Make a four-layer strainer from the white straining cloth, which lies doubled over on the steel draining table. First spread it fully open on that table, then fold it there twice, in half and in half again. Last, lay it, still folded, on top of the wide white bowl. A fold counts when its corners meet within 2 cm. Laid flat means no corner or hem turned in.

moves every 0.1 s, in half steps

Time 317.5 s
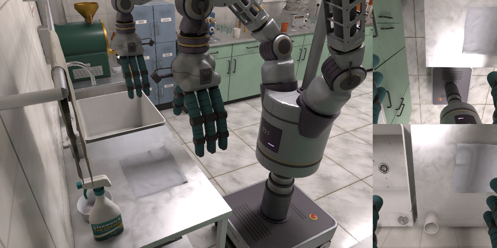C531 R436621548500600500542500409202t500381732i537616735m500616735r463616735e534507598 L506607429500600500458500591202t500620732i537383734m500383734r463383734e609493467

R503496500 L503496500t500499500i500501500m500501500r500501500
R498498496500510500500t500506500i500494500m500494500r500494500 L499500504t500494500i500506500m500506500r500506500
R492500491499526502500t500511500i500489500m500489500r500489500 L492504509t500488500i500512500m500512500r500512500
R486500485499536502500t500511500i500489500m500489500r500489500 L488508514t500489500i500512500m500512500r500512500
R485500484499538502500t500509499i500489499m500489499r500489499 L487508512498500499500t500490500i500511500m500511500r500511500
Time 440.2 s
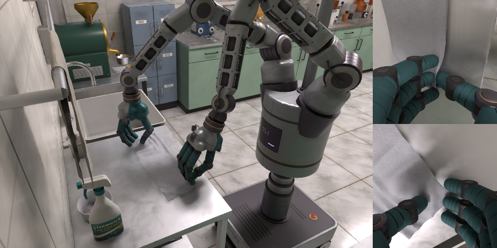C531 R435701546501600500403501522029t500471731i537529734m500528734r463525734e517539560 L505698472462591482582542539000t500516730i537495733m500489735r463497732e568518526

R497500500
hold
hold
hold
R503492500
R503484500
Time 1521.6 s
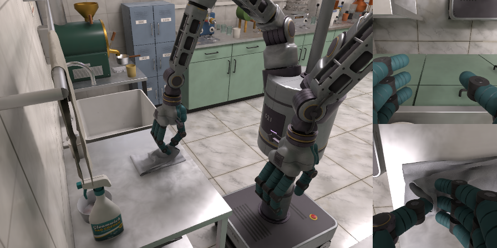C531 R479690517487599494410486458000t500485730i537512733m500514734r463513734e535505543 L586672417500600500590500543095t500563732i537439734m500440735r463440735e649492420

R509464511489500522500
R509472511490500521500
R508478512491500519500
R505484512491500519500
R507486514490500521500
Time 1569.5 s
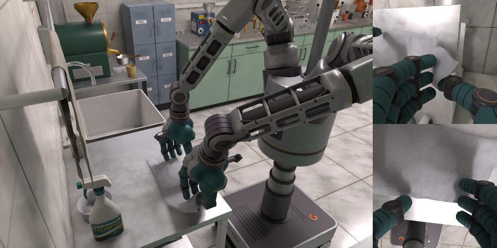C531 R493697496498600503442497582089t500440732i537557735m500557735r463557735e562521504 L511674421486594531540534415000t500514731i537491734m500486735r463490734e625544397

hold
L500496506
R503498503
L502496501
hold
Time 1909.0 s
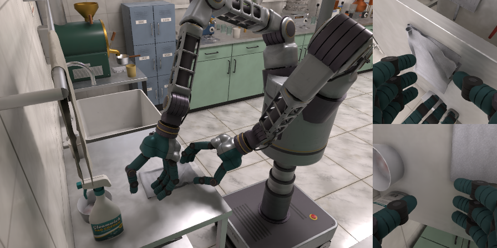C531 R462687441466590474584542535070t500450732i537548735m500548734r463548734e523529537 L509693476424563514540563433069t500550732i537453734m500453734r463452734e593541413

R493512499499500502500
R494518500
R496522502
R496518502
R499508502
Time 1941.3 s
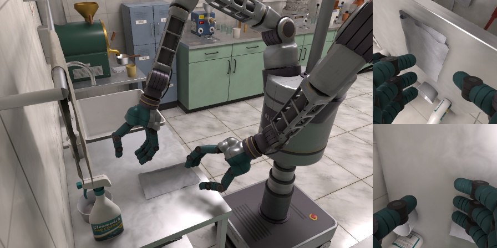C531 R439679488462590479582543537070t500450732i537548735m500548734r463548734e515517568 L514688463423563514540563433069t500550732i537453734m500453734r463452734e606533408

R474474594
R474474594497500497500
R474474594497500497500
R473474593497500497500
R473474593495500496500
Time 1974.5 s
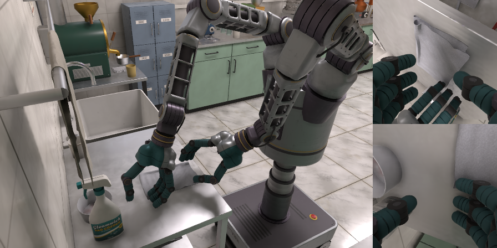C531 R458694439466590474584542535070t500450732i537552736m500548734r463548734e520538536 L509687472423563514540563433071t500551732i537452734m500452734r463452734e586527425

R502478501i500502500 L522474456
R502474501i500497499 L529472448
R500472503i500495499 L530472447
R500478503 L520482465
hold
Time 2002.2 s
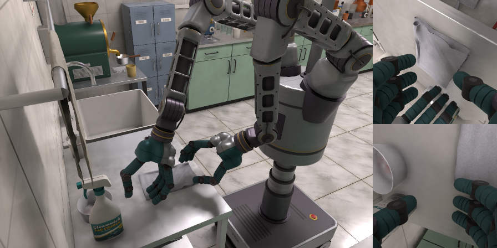C531 R458689439465590474584542535071t500449732i537548735m500548735r463548734e523533534 L508688471424563514540563433070t500551732i537452735m500452735r463452734e567522450

R502472510 L517476465
R502470510t500497500i500503500m500503500r500503500e502488507 L521476457
R506470518500500503500t500492500i500508500m500508500r500508500e510476504 L529470443
R507468525500500506500t500486500i500513500m500514500r500514500e514470502 L538466429502500501500
R511466533500500506500t500483500i500517500m500517500r500517500e523460498 L545462415
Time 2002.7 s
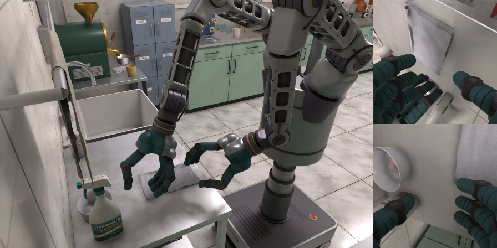C531 R458682442463589474583544535084t500443732i537555735m500555735r463555735e526525536 L515681458424563514540563433070t500551732i537452735m500452735r463452734e578514442

R514468536502500507500e529460494 L549462407
R513470540502500510500t500492500 L550460403
R516472543502502510500 L550462403e563472464
R517472544502502510500 L550462403e556476469
R520474547504502511500 L549462404e553480472
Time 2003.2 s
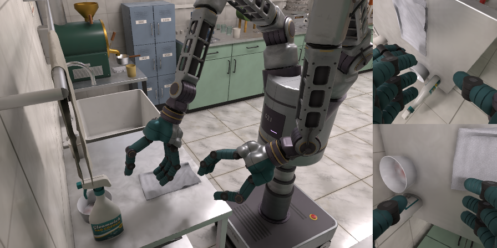C531 R461674452457586473579551534109t500430732i537567735m500567734r463567734e540510531 L527672432424563515539564433070t500551732i537452735m500452735r463452734e596506431

R526480549504502511500 L545464409
R529482549504502511500 L542468418
R528486550504502511500 L535474432
R530490545502502510500t500498500i500502500m500502500r500502500 L526478449
R535494536499502507500t500492500i500508500m500508500r500508500 L515484471
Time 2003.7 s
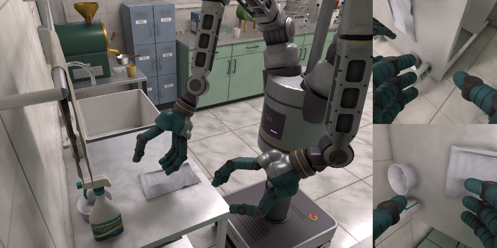C531 R468669463448581475574558535110t500430732i537568735m500568734r463568734e541503536 L537665412423563515539564433070t500551732i537452735m500452735r463452734e608502426

R538498530500500506500t500491500i500509500m500509500r500509500 L508492488
R542502531499500504500 L501496498
R548504531499500504500
R553504533499500504500e495502506
R558506534499500504500e497504500
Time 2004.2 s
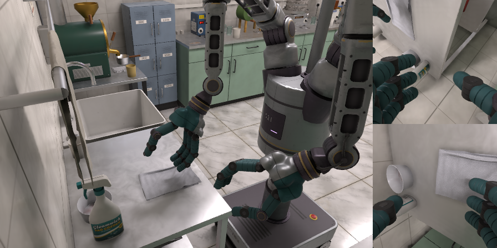C531 R480670470443578474570562534126t500421732i537576735m500576735r463576734e539501541 L538664409423563515539564434070t500551732i537452735m500452735r463452734e609502426

R561508537497502503500e496506499
R562512538497502503500
R562514538499500504500
R564514537
R561516534500500503500
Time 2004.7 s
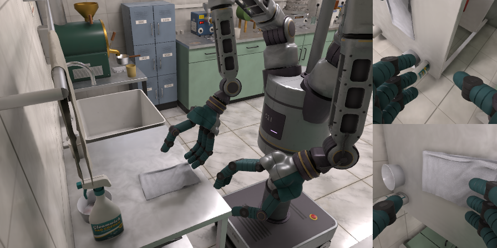C531 R496673479440575472568566532127t500421732i537576735m500576734r463576734e537503541 L538664409423563515539564433070t500551732i537452735m500452735r463452734e609501426

R559518533499500504500e486530485
R555520532e470542495
R549518529499500504500e459548504
R541520525e456554505
R536522523497500503500e466552497
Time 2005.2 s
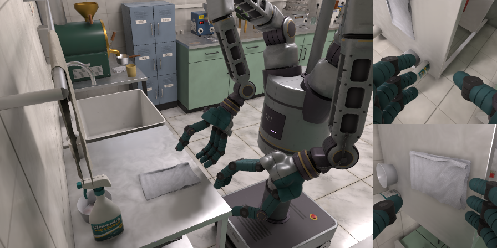C531 R509678486438573471566568532127t500421732i537576735m500576734r463576734e531512541 L538664409423563515539563433070t500551732i537452735m500452735r463452734e608502426

R528522516e469556497
R522526511497500503500e461562503
R515532510499500504500e454576508
R514540512e451586511
R513546509497500503500e450594512
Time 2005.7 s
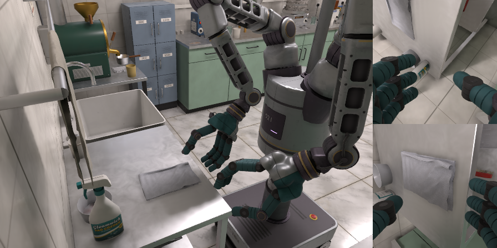C531 R515686489436571471564570531127t500421732i537576735m500576734r463576734e521529541 L538664409423563514539563433070t500551732i537452735m500452735r463452734e609501426

R512550508e455600512
R512552508497500503500e468594504
R509550508497498503500e473590506
R506546505497498503500e473584513
R503542505e480576514
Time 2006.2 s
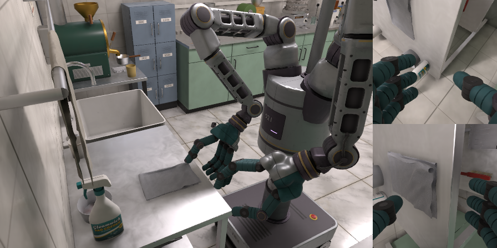C531 R517700490434569470562573530127t500421732i537576735m500576734r463576734e512552543 L538664409423563514539563433070t500551732i537452735m500452735r463452734e609501426

R503536505497500500500e490552502
R502530504e497540497
R500526500499498502500e493540505 L502494501
R497526500499498502500e490546515
R494522500499500502500e487540518
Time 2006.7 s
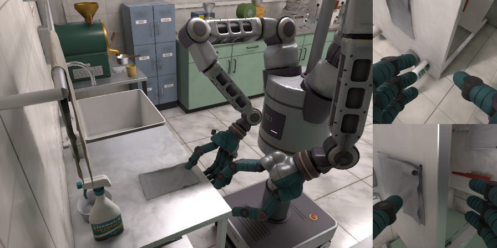C531 R517709490433567469561574529127t500421732i537576735m500576734r463576734e510565544 L538665409423563514539563433070t500551732i537452735m500452735r463452734e609502426

R493516499e489534519
Re493522515
R500506503
hold
hold
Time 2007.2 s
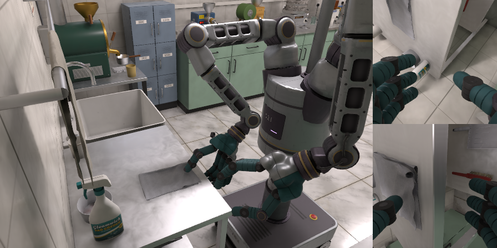C531 R516712489432567469560574529127t500421732i537576735m500576734r463576734e509570547 L538664409423563514539563433070t500551732i537452735m500452735r463452734e609501426

R500506503
R499514502
R499516502
R500514503
R502510504
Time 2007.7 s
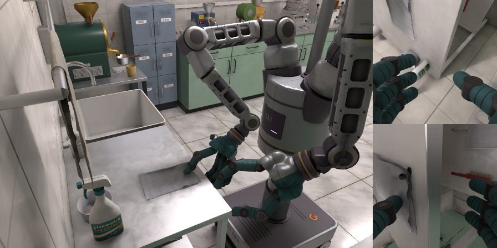C531 R515716489432567469560574529127t500421732i537576735m500576734r463576734e509573546 L538664409423563514539563433070t500551732i537452735m500452735r463452734e609501426

R502506504
R502504501
R502502501
hold
hold
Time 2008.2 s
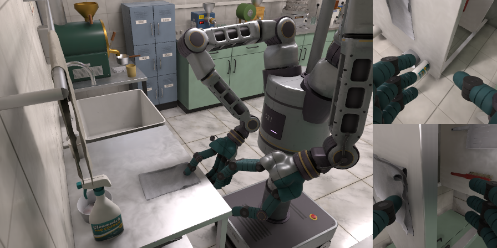C531 R516717489432567469560575529128t500420732i537576735m500576734r463576734e509574546 L538664409423563514539564433070t500551732i537452735m500452735r463452734e609501426

R500500503
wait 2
R503498503t500503500
R505496504500500500500t500506500i500498500m500498500r500498500
R506494505t500505500
R506494505t500503500i500499500m500499500r500499500
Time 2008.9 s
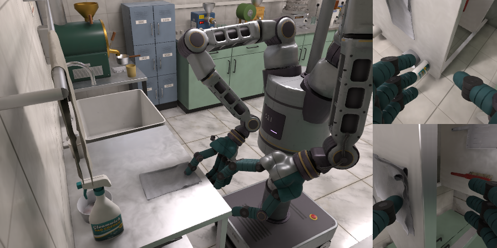C531 R516717490432566469560575529125t500422732i537575735m500575734r463575734e509575546 L538664409423563515539564433070t500551732i537452735m500452735r463452734e609501426

R506494505499500502500t500505500i500498500m500498500r500498500
R505494504t500504500i500495500m500495500r500495500
R505494504
R505494504t500503500i500495500m500495500r500495500
R506494505t500504500i500495500m500495500r500495500
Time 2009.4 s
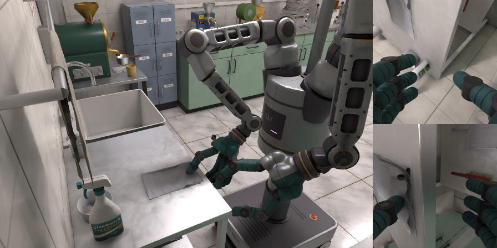C531 R517716490432566468559575529116t500425732i537570735m500570734r463570734e509575546 L538664409423563515539564433070t500551732i537452735m500452735r463452734e609501426

R506494505499500502500t500505500i500495500m500495500r500495500
R506494502t500505500i500495500m500495500r500495500
R505494504t500505500i500495500m500495500r500495500
R505494504499500502500t500505500i500495500m500495500r500495500
R506494505t500505500i500495500m500495500r500495500
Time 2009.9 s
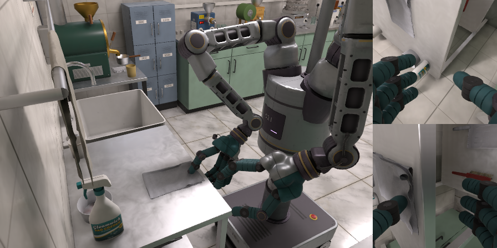C531 R519715491431565468559576528103t500431732i537563735m500563734r463563734e509576545 L538664409423563514539564433070t500551732i537452735m500452735r463452734e609501426

R506494505t500505500i500495500m500495500r500495500
R506492505t500505500i500495500m500495500r500495500
R506492505500500503500t500505500i500496500m500496500r500496500
R506494505t500505500i500495500m500495500r500495500
R505494504t500505500
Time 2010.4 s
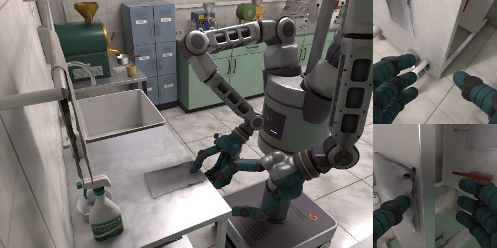C531 R520714492430564468558577528091t500437732i537556735m500556735r463556734e509576544 L538664409423563514539563433070t500551732i537452735m500452735r463452734e609501426

R505494504t500505500i500495500m500495500r500495500
R505494504499500502500t500505500
R506494505t500505500i500495500m500495500r500495500
R506494505t500505500
R506494505499500502500t500505500i500495500m500495500r500495500e506502490
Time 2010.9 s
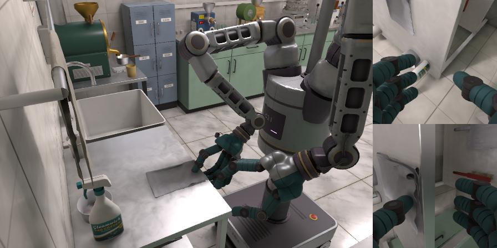C531 R521713492430563467557577528079t500443732i537550735m500550735r463550735e510577544 L538664409423563514539563433070t500551732i537452735m500452735r463452734e609501426

R506494505t500505500m500497500e506502490
R507494504t500505500i500495500m500496500r500495500
R507494504t500505500i500497500m500497500r500497500
R505492504499500502500t500505500i500496500m500495500r500496500
R505494504t500505500i500497500r500497500
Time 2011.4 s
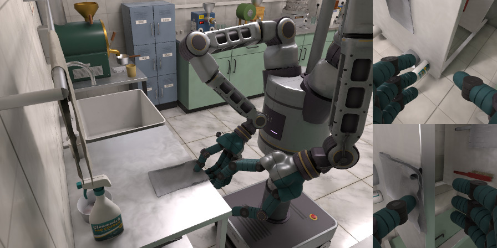C531 R522712493429562467556578527068t500449732i537545735m500544735r463544735e510577543 L538664409423563514539563433070t500551732i537452735m500452735r463452734e609501426

R506494505t500506500i500495500m500495500r500495500
R506494505t500506500m500497500
R506494505500502503500t500506500i500495500m500496500r500496500
R506494505t500506500i500497500r500497500
R507494504499500502500t500501500i500499500m500499500r500499500
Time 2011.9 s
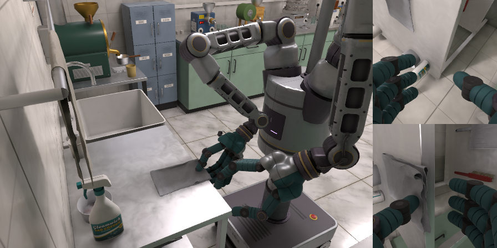C531 R524711493428562467555579527056t500455732i537539735m500539735r463539734e511578542 L538664409423563514539563433070t500551732i537452735m500452735r463452734e609502426

Rt500504499i500498500m500498500r500498500
Ri500499500m500499500r500499500
hold
Rt500505499i500498500m500498500r500498500
Rt500507498i500497499m500497499r500497499
hold
Rt500501500i500502500m500501500r500502500
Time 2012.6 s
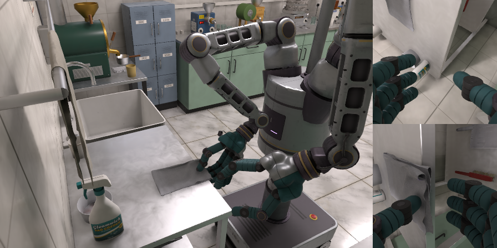C531 R524711493428561467555579526048t500459731i537535734m500536734r463536734e511578542 L538664409423563514539563433070t500551732i537452735m500452735r463452734e609502426

Rt500500501
hold
R499498502499500502500t500500501i500500501r500501500
R497496500498500506500t500503499i500498500m500499500r500498500
R494496500496500507500t500505500i500495500m500496500r500496500
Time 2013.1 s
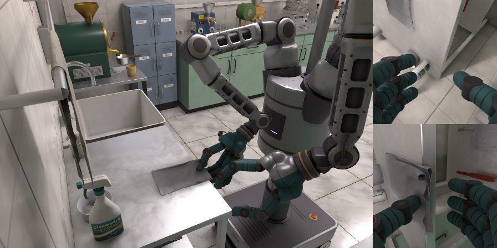C531 R524710493427559466553581526050t500459732i537537735m500537734r463537734e511579541 L538664409423563514539563433070t500551732i537452735m500452735r463452734e609502426

R494496500495500509500t500505500
R497498500494500510500t500504500i500495500m500496500r500496500
R499498502495500512500t500505500m500496500r500496500
R497496500496500510500t500505500i500495500m500496500r500496500
Rt500505500m500496500r500496500
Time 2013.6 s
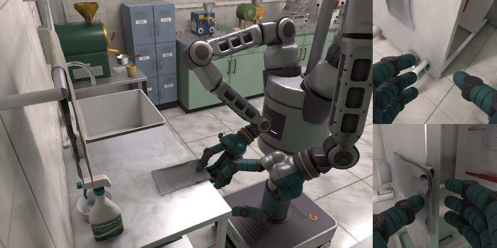C531 R522710493422551464546586523037t500465732i537530734m500531734r463531734e513585538 L538664409423563514539563433070t500551732i537452735m500452735r463452734e609501426

R499494502t500505500i500495500m500496500r500496500
R499492502t500505500i500497500m500496500r500496500
R499492502501500498500t500505500i500496500m500496500r500496500
R500490500502500494500t500505500m500496500r500496500
R502490501504500490500t500506500i500496500m500496501r500496501
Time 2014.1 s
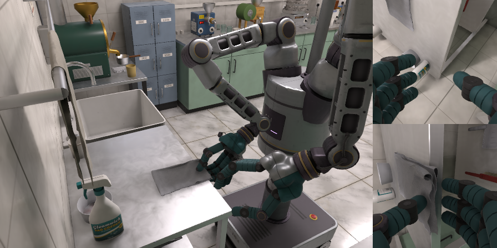C531 R522709492423553464548585523026t500470732i537525734m500525734r463525734e513583539 L538664409423563515539564433070t500551732i537452735m500452735r463452734e609502426

R500490503505500488500r500496500
R499490502505500488500t500506499i500496500m500496500r500496500
R499490502505500488500t500504499i500499500m500498500r500499500
R500490503505500491500i500498500m500497499r500498500e494466510
R503492503502500494500t500501500i500499500m500499500r500500501
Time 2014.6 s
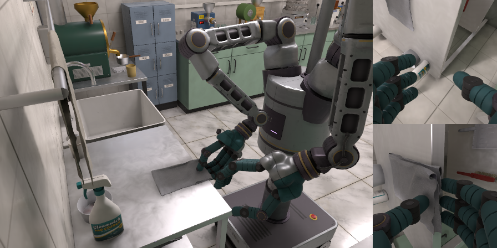C531 R522707492428561467555579527018t500475732i537521734m500521735r463522734e510574543 L538664409423563515539564433070t500551732i537452735m500452735r463452734e609502426

R503492503t500504499m500498500r500499500
R503494503500500497500t500502500i500498500m500498500r500498500
R503492503t500505500i500495500m500495500r500494500
R503492503m500495500
R502492504t500505500i500495500m500495500r500494500
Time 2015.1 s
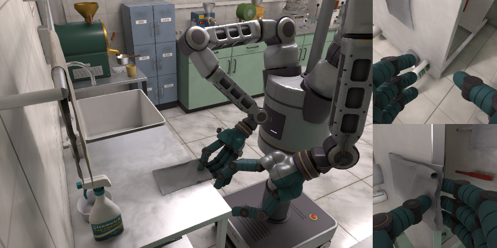C531 R523706493429563467557578527009t500479732i537516734m500516735r463517735e510572544 L538664409423563515539564433070t500551732i537452735m500452735r463452734e609501426

Rt500505500i500495500m500495500r500494500
Rt500505500i500495500m500495500r500494500
Rt500505500i500495500m500495500r500494500
Rt500506500i500495500m500494500r500494500
Rt500501499i500495500m500493499r500494499
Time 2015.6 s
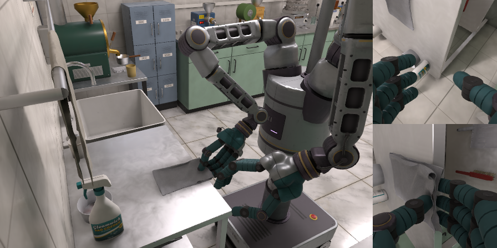C531 R523706493429563467557578527002t500482733i537509735m500512736r463510736e510572544 L538664409423563514539564433070t500551732i537452735m500452735r463452734e609501426

Ri500495500m500497499r500499499
Rt500507497i500499499m500495498r500497498
R499498502t500510497i500498499m500495498r500497499
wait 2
Ri500499499
hold
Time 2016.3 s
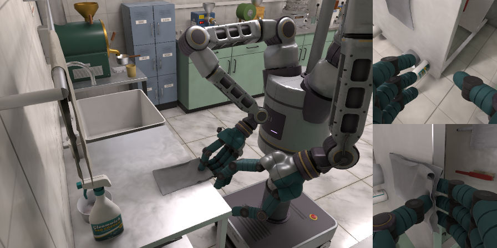C531 R523706493429563467557578527002t500482733i537507734m500512736r463507735e510572544 L538664409423563514539564433070t500551732i537452735m500452735r463452734e609501426

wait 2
R499498502
R499496502
R499492502
R499490502
R499488502
R499484502
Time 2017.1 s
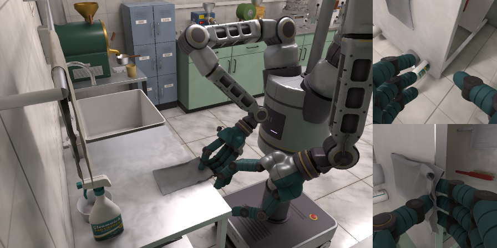C531 R523704493430563467557578527001t500483733i537507734m500512736r463507735e510570544 L538664409423563515539564433070t500551732i537452735m500452735r463452734e609501426

R499480502
R499478502
R500482500
Rt500508497m500493497r500498499
Ri500499500
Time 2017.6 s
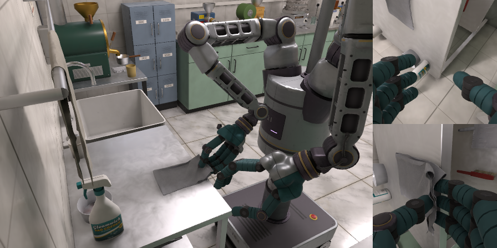C531 R523701493430563467557578527001t500483733i537507734m500513736r463505734e509567545 L538664409423563515539564433070t500551732i537452735m500452735r463452734e609501426

Rt500509497
hold
Rm500492497
hold
Ri500499500
R500496503m500491497
R500490503
R499482502r500499500
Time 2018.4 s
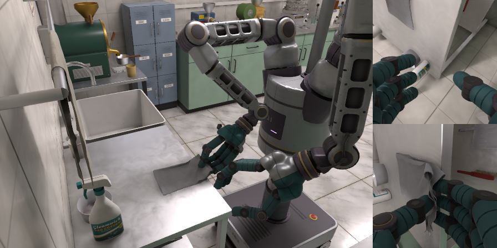C531 R523700493429563467557578527001t500485733i537506734m500514736r463504734e509567545 L538664409423563514539564433070t500551732i537452735m500452735r463452734e609501426

R497476500
R497476500
R494474500
R493470499e502470504
R493468496
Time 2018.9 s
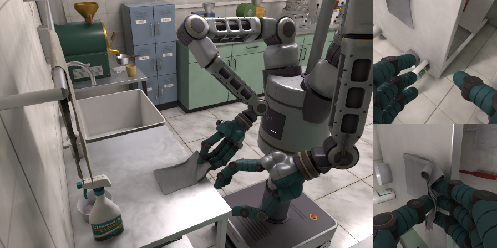C531 R521694492429563467557578527001t500485733i537506734m500514736r463504734e509561547 L538664409423563515539564433070t500551732i537452735m500452735r463452734e609501426

R493468496
R491468498
R489464498
R485458495
R484456494
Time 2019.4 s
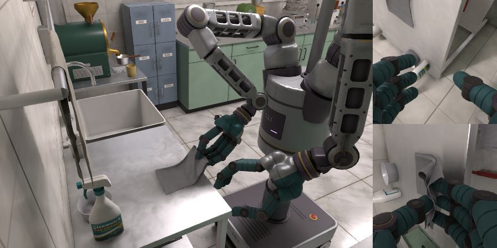C531 R518686490429563467557578527001t500485733i537506734m500514736r463504734e509551551 L538664409423563515539564433070t500551732i537452735m500452735r463452734e609502426

R480454493
R478452492
R477452490
R477452490
R475454489e509450523
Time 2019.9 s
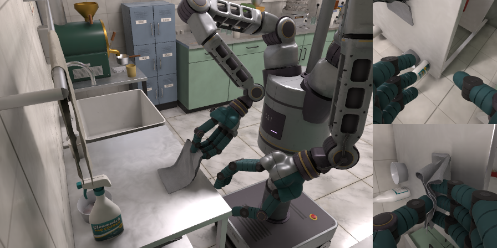C531 R512674488430563467557578527001t500485733i537506734m500514736r463504734e510538557 L538664409423562515539564433070t500551732i537452735m500452735r463452734e609502426

R472458489e511452518
R471460488e509458521
R469460487
R465462485
R461462484
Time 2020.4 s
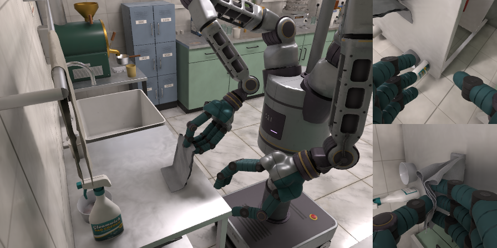C531 R504664484429563467557578527001t500485733i537506734m500514736r463504734e512526563 L538664409423563515539564433070t500551732i537452735m500452735r463452734e609502426

R462462483
R462464483
R460464482
R459466483
R459466483
